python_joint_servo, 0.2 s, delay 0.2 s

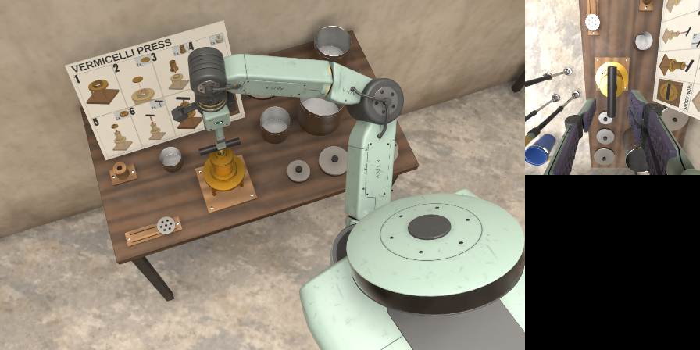R joints 42 119 -65 96 -56 108 -11, 636 117 310, 0 0 -100, 98 -21 0, 46. Torso joints 579. Base. Camera 83 326 1419, 34 -20 -92, -51 -86 0
arm.servo_j([0.731, 2.085, -1.141, 1.684, -0.983, 1.881, -0.197])
arm.gripper.move(0.046)
torso.move(0.579)
base.move(0.000, 0.000, 0.000)

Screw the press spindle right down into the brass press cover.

finish()
